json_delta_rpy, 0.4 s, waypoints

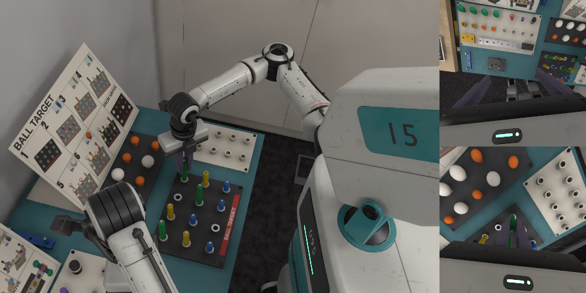R 396 -371 938, 0 0 -100, -88 -48 0, 15. L 470 59 1216, 0 0 -100, 0 -100 0, 128. Camera 374 313 1949, -7 -60 -80, -100 4 6

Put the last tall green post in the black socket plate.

{"right": {"position": {"x": -0.1, "y": 0.0, "z": -2.3}, "grip": 0.40}, "left": {"position": {"x": -0.1, "y": 0.0, "z": 0.0}}}
